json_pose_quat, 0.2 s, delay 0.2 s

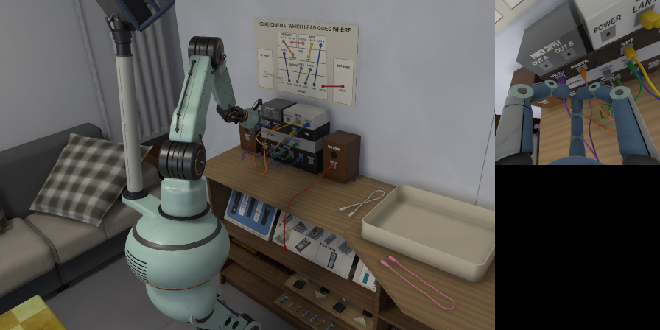R 595 236 226, 86 4 -51, -40 -56 -72, 8, tips 0 -21 133, 8 3 134, -6 2 135. Base. Camera -691 -986 923, 62 64 -45, 69 -72 -7
{"arm": {"position": [0.595, 0.236, 0.226], "rotation": [0.248, -0.773, 0.398, -0.427], "gripper": 0.008, "thumb": [0.000, -0.021, 0.133], "index": [0.008, 0.003, 0.134], "middle": [-0.006, 0.002, 0.135]}, "base": [0.000, 0.000, 0.000]}

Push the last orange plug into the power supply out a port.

{"arm": {"position": [0.582, 0.239, 0.239], "rotation": [0.196, -0.862, 0.221, -0.412], "gripper": 0.022, "thumb": [0.000, -0.019, 0.133], "index": [0.016, 0.010, 0.133], "middle": [-0.016, 0.010, 0.132]}}
